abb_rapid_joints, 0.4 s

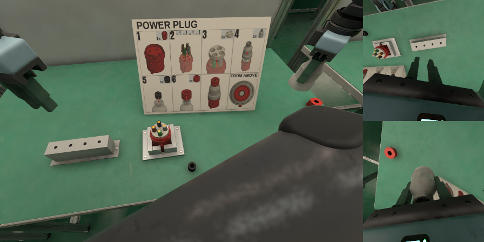R joints 117 99 -74 113 96 -105 -3, 334 -538 172, 1 -1 -100, -31 95 -1, 53. L joints 131 28 -83 96 104 -101 28, 490 110 230, 0 0 -100, 67 74 0, 22. Torso joints 408. Camera 177 -35 454, 52 -28 -81, -48 -88 0
T_ROB_R: MoveAbsJ [116.7,99.0,-74.0,113.3,96.0,-104.6,-2.8], vmax, fine, tool0;
T_ROB_R: g_MoveTo 53.2;
T_ROB_L: MoveAbsJ [130.9,28.0,-83.5,96.0,104.2,-101.5,28.3], vmax, fine, tool0;
T_ROB_L: g_MoveTo 22.4;
Set_torso [407.7];

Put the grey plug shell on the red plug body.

T_ROB_R: MoveAbsJ [115.7,91.5,-71.0,124.0,100.5,-105.0,-0.7], vmax, fine, tool0;
T_ROB_R: g_MoveTo 43.2;
